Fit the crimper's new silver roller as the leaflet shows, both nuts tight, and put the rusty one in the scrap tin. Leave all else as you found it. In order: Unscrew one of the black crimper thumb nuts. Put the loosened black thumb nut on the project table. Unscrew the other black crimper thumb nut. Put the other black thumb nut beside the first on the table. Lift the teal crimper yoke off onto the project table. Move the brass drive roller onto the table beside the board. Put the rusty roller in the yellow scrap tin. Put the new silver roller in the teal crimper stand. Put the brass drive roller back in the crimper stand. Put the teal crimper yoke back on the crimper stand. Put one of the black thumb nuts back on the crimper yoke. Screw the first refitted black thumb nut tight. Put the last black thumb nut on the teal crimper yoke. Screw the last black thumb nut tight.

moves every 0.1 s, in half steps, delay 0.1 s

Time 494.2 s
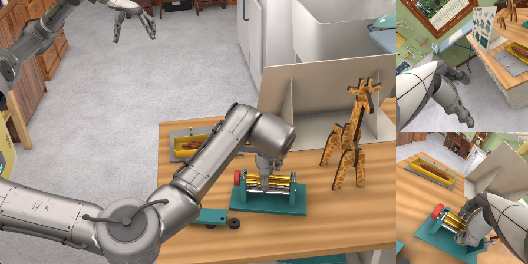C533 R530672453495600501520500598048t513519634i526583635m506583636r489543571e462631373 L437623585500600500402500482104t509510633i525388635m506387635r489387631e345625607

R497460497
R497448497500498497500
R497442497500498497500
R493442499499498496500
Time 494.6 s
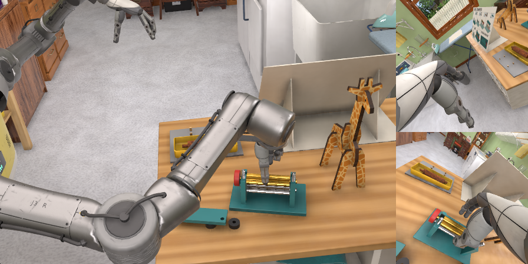C533 R530662453498600501519500598059t512513634i526588635m506589636r489543571e462627372 L437623585500600500402500482104t509510633i525388635m506387635r489387631e345625607

R487446499499498496500
R476456499
R465470499501500499500
R453482501
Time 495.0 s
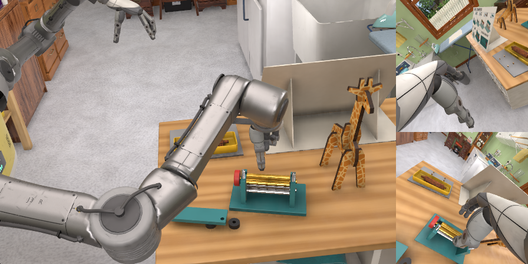C533 R525653453500600500519500598059t512513634i526588635m506589636r489543571e462623369 L437623585500600500402500482104t509510633i525388635m506387635r489387631e345625607

R446490503
R442496504e492504475
R441500503e492502475
R441504497
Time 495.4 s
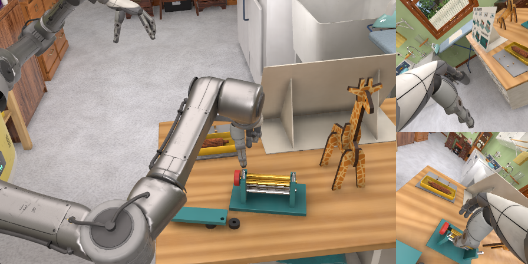C533 R514652455501600500519500598059t512513634i526588635m506589636r489543571e459624362 L437623585500600500402500482104t509510633i525388635m506387635r489387631e345625607

R443506492
R448508482
R452512472
R456514465
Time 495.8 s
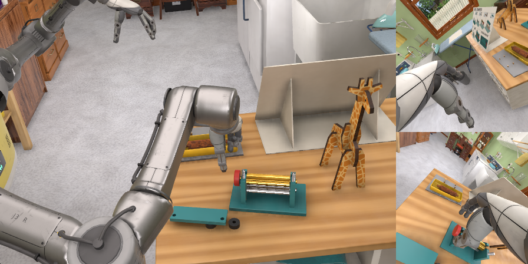C533 R503654451501600500519500598059t512513634i526588635m506589636r489543571e455626354 L437623585500600500402500482104t509510633i525388635m506387635r489387631e345625607

R458516460
R459516456
R459518456
R460520460
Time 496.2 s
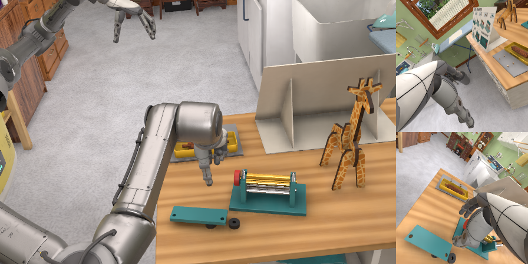C533 R494658443501600501519499598059t512513634i526588635m506589636r489543571e449628343 L437623585500600500402500482104t509510633i525388635m506387635r489387631e345625607

R462522465
R470528470
R479536476
R487544484
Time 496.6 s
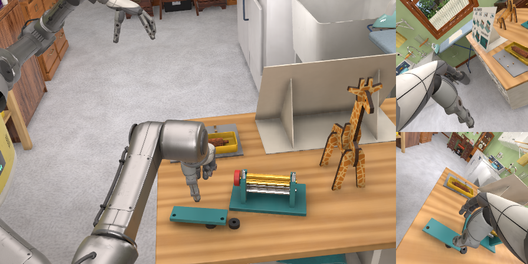C533 R488664437500600501519499598059t512513634i526588635m506589636r489543571e444631336 L437623585500600500402500482104t509510633i525388635m506387635r489387631e345625607

R493550490
R496556499
R496558501
R496554501
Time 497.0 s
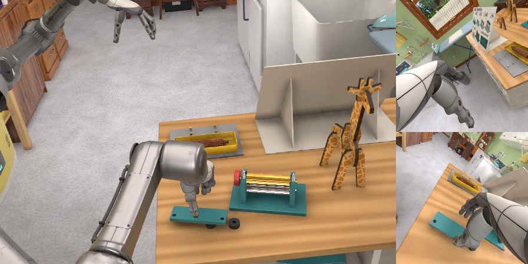C533 R487676436500600500519500598059t512513634i526588635m506589636r489543571e441637335 L437623585500600500402500482104t509510633i525388635m506387635r489387631e345625607

R497546497
R499534496
R496522496
R497510497
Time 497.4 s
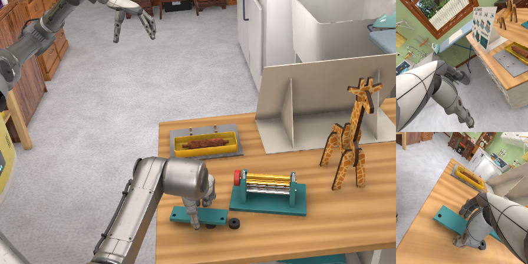C533 R487684436500600500519500598059t512513634i526588635m506589636r489543571e440641335 L437623585500600500402500482104t509510633i525388635m506387635r489387631e345625607

R497502497
hold
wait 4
R500500500
hold
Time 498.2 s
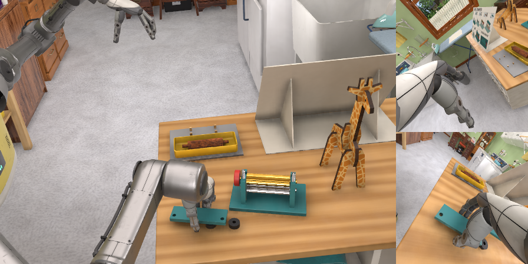C533 R487684436500600500519500598059t512513634i526588635m506589636r489543571e440642335 L437623585500600500402500482104t509510633i525388635m506387635r489387631e345625607

R499500499
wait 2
R497496500t500503500i500499500m500499500
R497494503497500500500t500501500i500498500m500498500
Rt500501500
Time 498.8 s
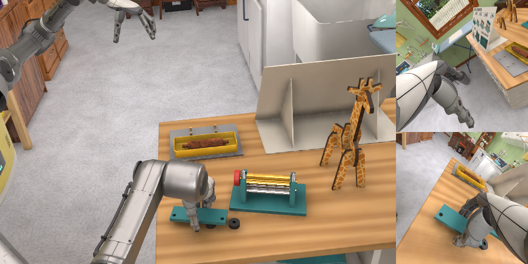C533 R487684436500600500519500598056t513515634i526588635m506588636r489543571e440641336 L437623585500600500402500482104t509510633i525388635m506387635r489387631e345625607

R499496501
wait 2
Rt500501500i500498500m500498500
Rt501504500i500495500m500495500
Rm500495500
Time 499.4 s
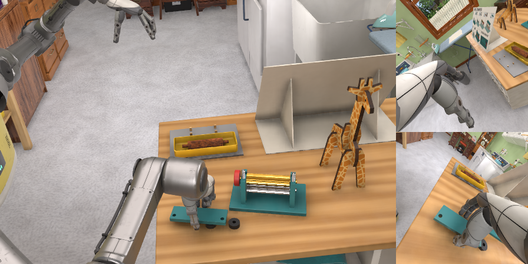C533 R487684437500600499519501598054t513515634i526586635m506586636r489543571e440641336 L437623585500600500402500482104t509510633i525388635m506387635r489387631e345625607

Rt501505500i500495500m500495500
Rt501504500i500495500m500495500
Rt501504500i500495500m500495500
Rt500501500i500495500m501495500
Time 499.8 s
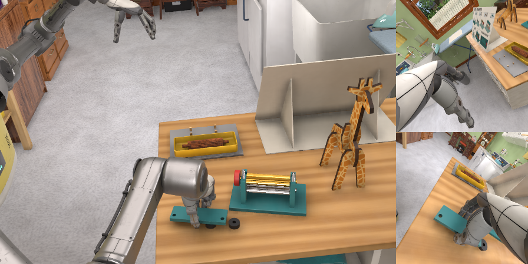C533 R487684437500600499519501598043t514520634i526579635m506580636r489543571e440641336 L437623585500600500402500482104t509510633i525388635m506387635r489387631e345625607

Rt500504499i500499500m500498499
Rt501513498i499496499m500495498r500500498
Rt502521495i499493498m500493497r500500497
Rt502521495i499491498m500491497r500500497
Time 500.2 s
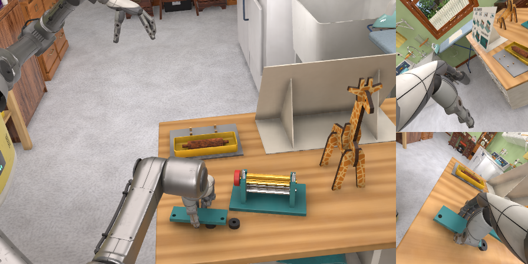C533 R487684437500600499519501598040t514521634i526578635m507578635r489544570e440641336 L437623585500600500402500482104t509510633i525388635m506387635r489387631e345625607

Rt502521495i499490498m500490497r500500497
Rt501520496i499489498m499489497r500500497
Rt501520496r500500497
Rt501520496r500501497
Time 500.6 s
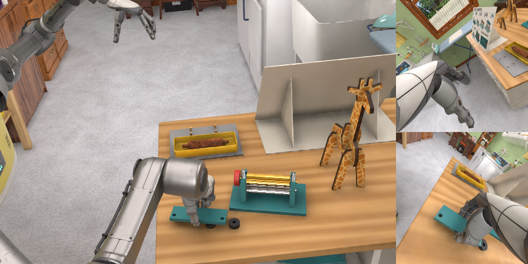C533 R487684437500600499519501598039t514522634i526578635m507578635r489544566e440641336 L437623585500600500402500482104t509510633i525388635m506387635r489387631e345625607

Rt501520496r500501497
Rt502521495r500501497
Rt502521495i499490498r500501497
Rt501521495
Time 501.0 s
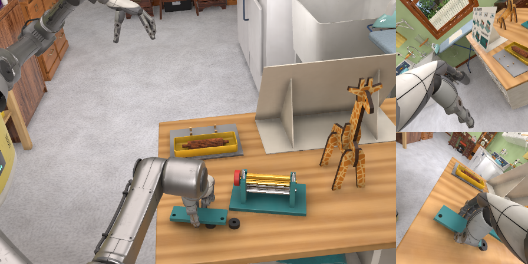C533 R487684437500600499519501598039t514522634i526578635m506578635r489545562e440641336 L437623585500600500402500482104t509510633i525388635m506387635r489387631e345625607

Rt501521495r500501499
Rt501521495r500501499
R499496499t501521495
R499488496t501521495
R499480496t501521495
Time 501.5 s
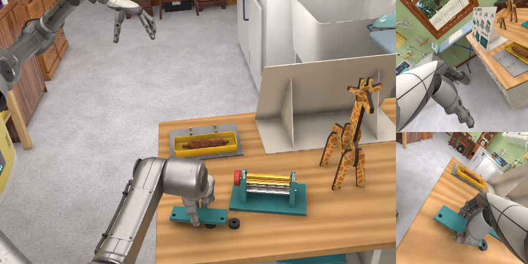C533 R487684437500600499519501598039t514522634i526578635m506578635r489546560e440641336 L437623585500600500402500482104t509510633i525388635m506387635r489387631e345625607

R499472499t501521495
R499464499t501521495
R499452499t501521495e510472501
R497442500t501521495e511464500
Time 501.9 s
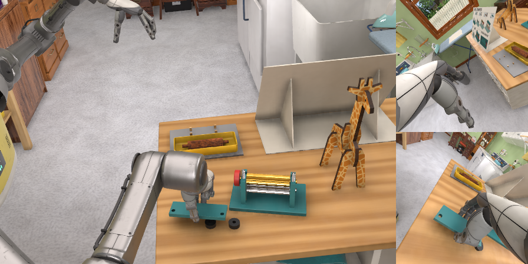C533 R487678436500600499519501598039t514522634i526578635m506578635r489546560e442637336 L437623585500600500402500482104t509510633i525388635m506387635r489387631e345625607

R497434500t501521495
R497430500t501521495
R499434499t501521495
R499440499t501521495
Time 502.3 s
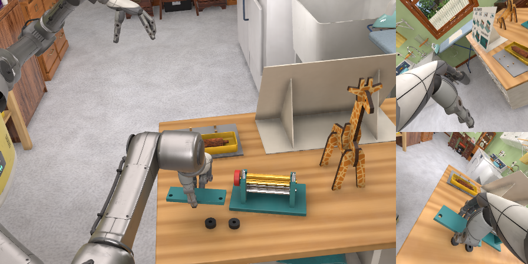C533 R487664437500600499519501598039t514522634i526578635m506578635r489546560e444629336 L437623585500600500402500482104t509510633i525388635m506387635r489387631e345625607

R504448501t501521495
R514454506t501521495
R525464511t501520495
R533472516t501520495
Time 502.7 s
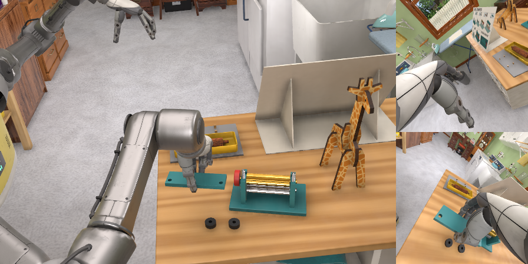C533 R489654438500600499519501598039t514522634i526578635m506578635r489546560e447624339 L437623585500600500402500482104t509510633i525388635m506387635r489387631e345625607

R540482520t501520495
R545490523t501520496
R549494524t501520496
R551496525t501520496
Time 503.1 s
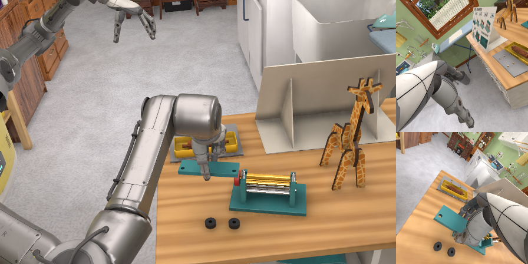C533 R498651442499600499519501598039t514522634i526578635m506578635r489546560e452624347 L437623585500600500402500482104t509510633i525388635m506387635r489387631e345625607

R549496524t501521495m500490497
R548496523t501521495
R551496523t501521495
R552496521t501521495
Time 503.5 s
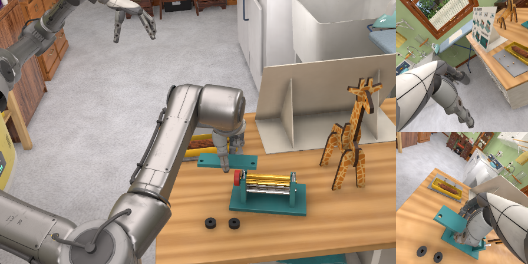C533 R509651448499600499519501598039t514522634i526578635m507578635r489546560e457623357 L437623585500600500402500482104t509510633i525388635m506387635r489387631e345625607

R552494516t501521495
R551492511t501521495
R551494503t501521495
R551498494t501521495
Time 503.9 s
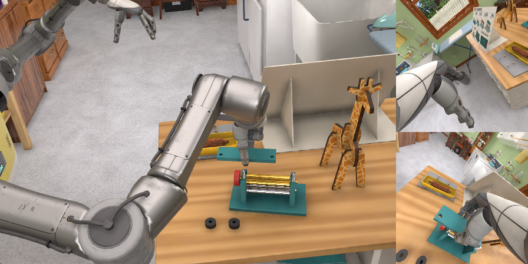C533 R521650452499600499519501598039t514522634i526578635m507578635r489546560e461622366 L437623585500600500402500482104t509510633i525388635m506387635r489387631e345625607

R545506489t501521495
R537516489t501521495
R521524493t501521495
R508530494t501521495
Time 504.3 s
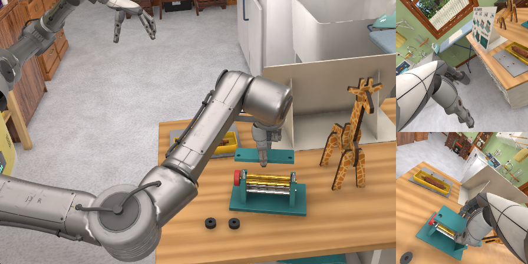C533 R530653450499600499519501598039t514522634i526578635m507578635r489546560e462622371 L437623585500600500402500482104t509510633i525388635m506387635r489387631e345625607

R500526497t501521495e499510501
R499520499t501521495
R499510499t501521495
Rt501521495
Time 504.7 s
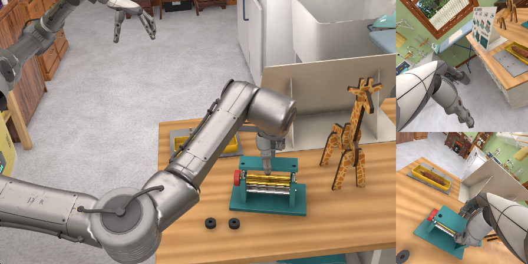C533 R531658450500600499519501598039t514522634i526578635m507578635r489546560e462624371 L437623585500600500402500482104t509510633i525388635m506387635r489387631e345625607

Rt501521495
Rt501521496
Rt501521496
Rt501521495
Rt501521495
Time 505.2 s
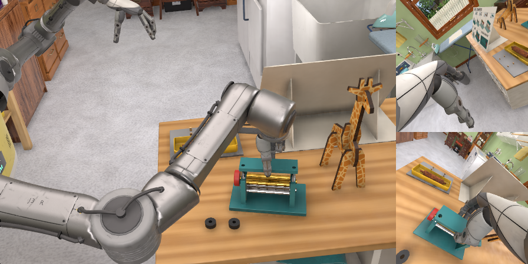C533 R531659450500600499519501598039t514522634i526578635m507578635r489546560e462624371 L437623585500600500402500482104t509510633i525388635m506387635r489387631e345625607

Rt501521495
Rt501521495
R497500500t501521495
R497502503500502500500t501521495
R497504503t501521495
R499502501t501521495
R499500499t501521495
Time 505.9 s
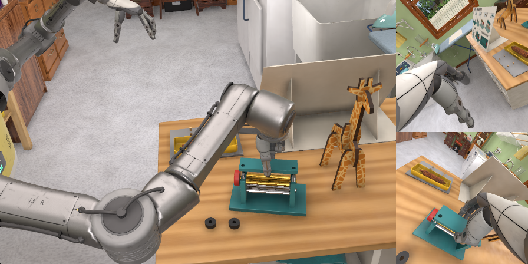C533 R531660451500600499520501598039t514522634i526578635m507578635r489546560e462625371 L437623585500600500402500482104t509510633i525388635m506387635r489387631e345625607

Rt501521495
Rt501521495
Rt501521495
Rt501521495
Rt501521495
Rt501521495
R497500497t501521495
R497502497t501521495
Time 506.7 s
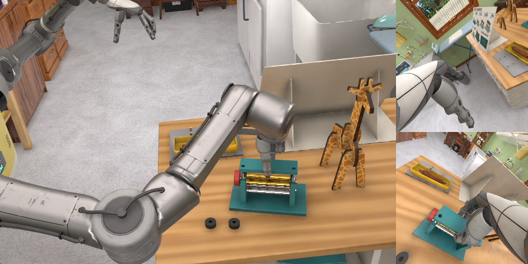C533 R531660451500600499520501598039t514522634i526578635m507578635r489546560e462625371 L437623585500600500402500482104t509510633i525388635m506387635r489387631e345625607

R497502497t501521495
R499500499t501521495
R499500499t501521495
R499502499t501521495
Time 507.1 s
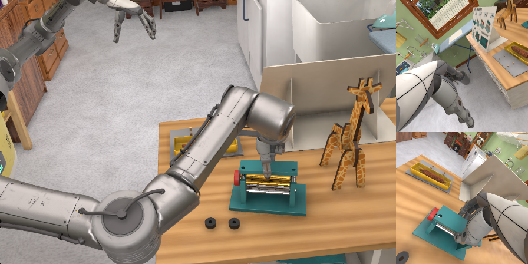C533 R531661451500600499520501598039t514522634i526578635m507578635r489546560e462625371 L437623585500600500402500482104t509510633i525388635m506387635r489387631e345625607

Rt501521495
R496502499t501521495
R496502499t501521495
R499504499t501521495
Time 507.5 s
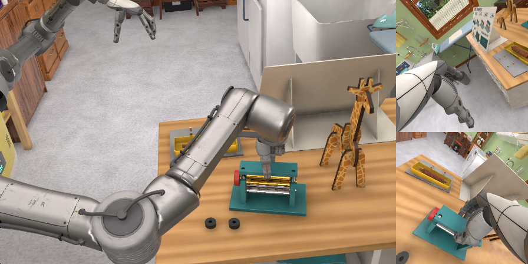C533 R531662451500600499520501598039t514522634i526578635m507578635r489546560e462626371 L437623585500600500402500482104t509510633i525388635m506387635r489387631e345625607

R499504499t501521495
R499506499t501521495
R499506499t501521495
R497506497t501521495
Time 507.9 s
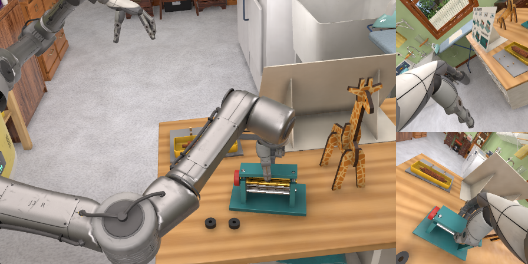C533 R531664451500600499520501598039t514521634i526577635m507578635r489546560e462627371 L437623585500600500402500482104t509510633i525388635m506387635r489387631e345625607

R497504497t501521495
R497502497t501521495
R499502499t501521495
R499504499t501521495
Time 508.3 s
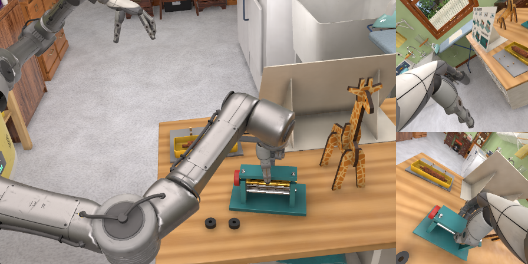C533 R531665451500600499520501598039t514522634i526577635m507578635r489546560e462628371 L437623585500600500402500482104t509510633i525388635m506387635r489387631e345625607

R499504499t501521495
R499504499t501521495
R499504499t501521495
R497502497t501521495
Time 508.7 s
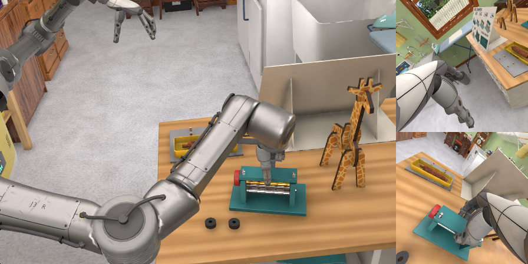C533 R531666451500600499520501598039t514522634i526577635m507578635r489546560e462628371 L437623585500600500402500482104t509510633i525388635m506387635r489387631e345625607

R496500499t501521495
Rt501521495
R497500497t501521495
Rt501521495
Rt501521495
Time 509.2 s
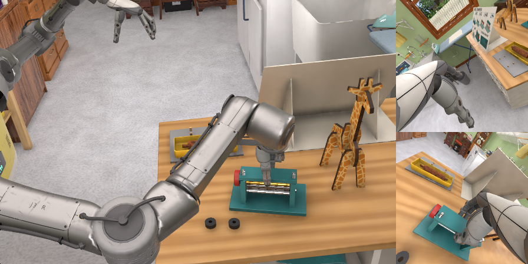C533 R531667451500600499520501598039t514522634i526577635m507578635r489546560e462629371 L437623585500600500402500482104t509510633i525388635m506387635r489387631e345625607

Rt501521495
Rt501521495
Rt501521495
R499500499t501516497i499493499m500493498
Rt500505499i500498499m500498499
Rt500499500i500501500m500501500
hold
Ri500501500m500501500
Rt500499500i500501500m500501500
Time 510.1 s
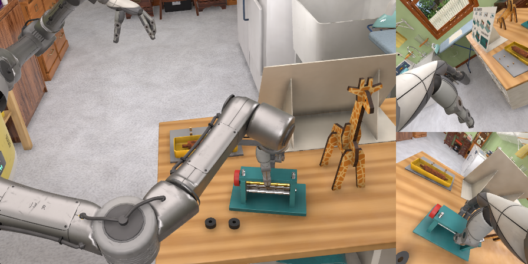C533 R531667451500600499520501598044t513519634i526579635m507580635r489546560e462629371 L437623585500600500402500482104t509510633i525388635m506387635r489387631e345625607

Rt500498500i500503500m500503500
Rt499494500i500507500m500507500r500499503
Rt499492500i500510500m500510500r500498506
Rt499494500r500497507
R497498497r500498507
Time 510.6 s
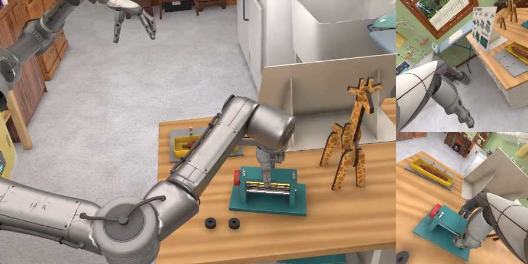C533 R531667451500600499520501598060t512512634i526589635m507589635r489544566e462629371 L437623585500600500402500482104t509510633i525388635m506387635r489387631e345625607

hold
Rr500500503
hold
hold
R496490499r500500501
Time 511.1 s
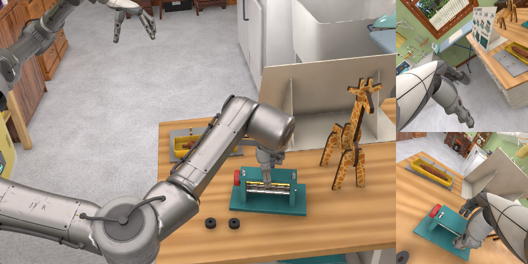C533 R531667451500600499520501598062t512511634i526590635m507590635r489543571e462629371 L437623585500600500402500482104t509510633i525388635m506387635r489387631e345625607

R496480499
R497468497
R497462497
R497454497
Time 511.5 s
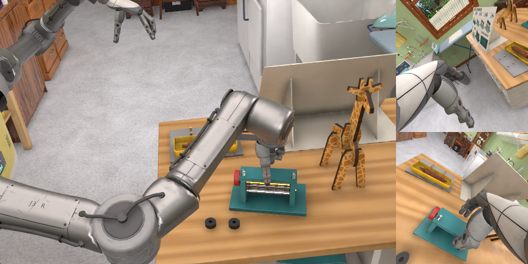C533 R530661451500600499520501598062t512511634i526590635m507590635r489543571e462626371 L437623585500600500402500482104t509510633i525388635m506387635r489387631e345625607

R496450496
R489456489
R479470482500502500500
R470482470501506501500
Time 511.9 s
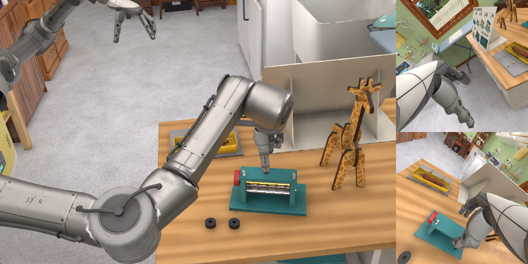C533 R528653449500600499520501598062t512511634i526590635m507590635r489543571e462622368 L437623585500600500402500482104t509510633i525388635m506387635r489387631e345625607

R463490463501508501500e482500448
R458496460500508500500e477498441
R453498462500508500500e477504446
R455498460501508501500e473506445
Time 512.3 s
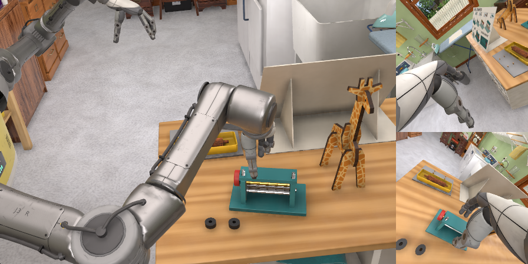C533 R520652442501600499526501597062t512511634i526590635m507590635r489543571e457623356 L437623585500600500402500482104t509510633i525388635m506387635r489387631e345625607

R458498458501508501500
R456502453500508500500
R458502455500506500500
R467504465500506503500
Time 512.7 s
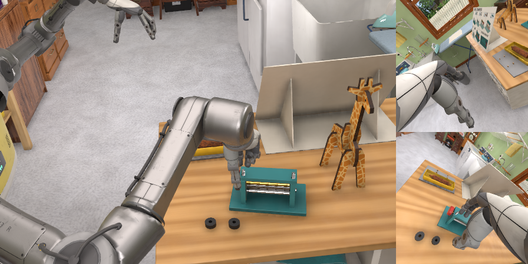C533 R511652433501600499532500595062t512511634i526590635m507590635r489543571e450623343 L437623585500600500402500482104t509510633i525388635m506387635r489387631e345625607

R479508479500504503500
R489516489
R494516497
R497510497
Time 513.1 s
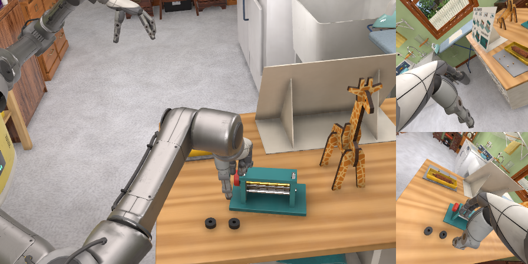C533 R508655430500600499533500594062t512511634i526590635m507590635r489543571e448624340 L437623585500600500402500482104t509510633i525388635m506387635r489387631e345625607

hold
hold
hold
Ri499502501
Rt499495501i497507502m499489497
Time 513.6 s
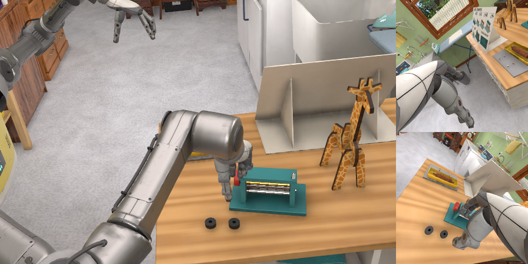C533 R508655430500600499533501594063t512511634i526590635m507590635r489543571e447624340 L437623585500600500402500482104t509510633i525388635m506387635r489387631e345625607

Rt498488501i494514501m498469480
Rt497482499i493518498m499462460
Rt498485498i494514497m501473455
Ri496508498m501488471
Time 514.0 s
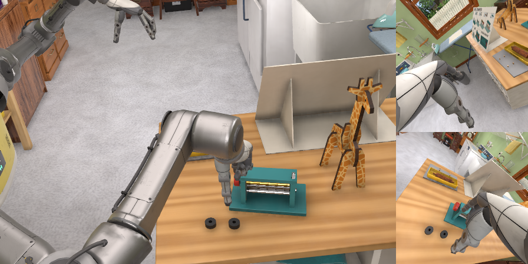C533 R508655430500600499533501594070t509494634i518610635m506550596r489543571e447624340 L437623585500600500402500482104t509510633i525388635m506387635r489387631e345625607

hold
Rm500499494
Rt500499500
R499500499t501505500i500496501
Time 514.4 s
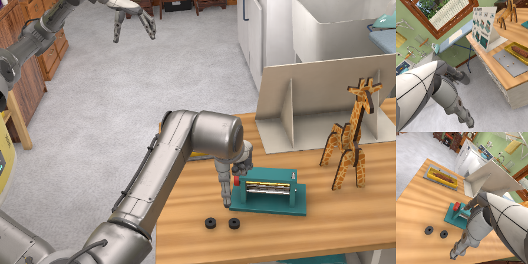C533 R508655430500600499533501594073t509490633i516613634m506547581r489543571e447624340 L437623585500600500402500482104t509510633i525388635m506387635r489387631e345625607

Rt502509501i500493502
R497502497t502511501i500491501
R497502494i500490500
R497502494i500490500
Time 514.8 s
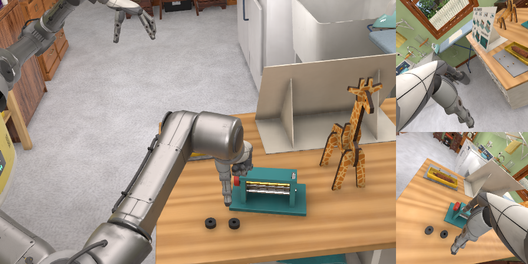C533 R508656430500600499533501594056t510502635i516601636m506547581r489543571e447625340 L437623585500600500402500482104t509510633i525388635m506387635r489387631e345625607

R496504493t501502498i500490499
R496506493t501506500i500490500
R496508493t502509500i500490500
R497512494t502510500i500490500
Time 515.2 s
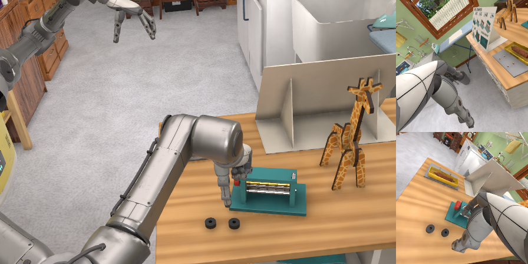C533 R508657429500600499533500594044t511507634i516589635m506547581r489543571e446625339 L437623585500600500402500482104t509510633i525388635m506387635r489387631e345625607

R497516494t502510500i500495500
R496520496t502510500i500495500
R496522496t500499500i500498500m500500499
R496524499t500504499i501491499m500500498r500501498
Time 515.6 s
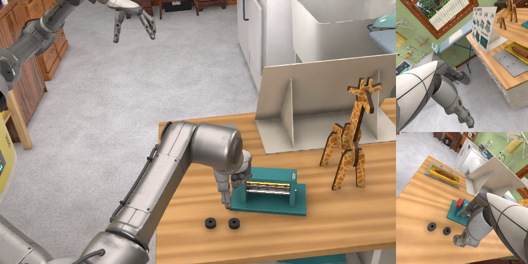C533 R507662428500600499533501594030t513518634i517582635m506547580r489543571e446627338 L437623585500600500402500482104t509510633i525388635m506387635r489387631e345625607

R496528501t500499500i500498500m501500500r500501500
R497532503t500503500m500500501
R499536501t500501500i499501500m500500501r500500501
R500538503t500509499i500492499m500500499r500500499
